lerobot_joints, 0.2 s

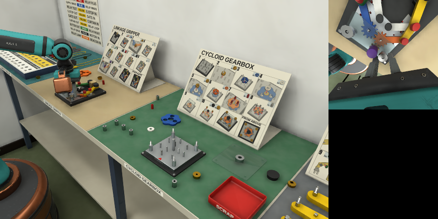R joints 44 -12 118 0 73 102, 392 -320 896, 0 -1 -100, 56 -83 0, 28. Base. Camera -473 -1258 1498, 77 39 -50, 44 -90 0
{"j1.pos": 44.0, "j2.pos": -12.2, "j3.pos": 118.4, "j4.pos": -0.1, "j5.pos": 73.4, "j6.pos": 102.3, "grip.pos": 26, "forward.pos": 0.0, "left.pos": 0.0, "turn_left.pos": 0.0}

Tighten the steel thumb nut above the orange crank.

{"j1.pos": 44.0, "j2.pos": -12.3, "j3.pos": 118.1, "j4.pos": -0.1, "j5.pos": 73.9, "j6.pos": 102.5, "grip.pos": 35, "forward.pos": 0.1, "left.pos": 0.1, "turn_left.pos": 0.0}
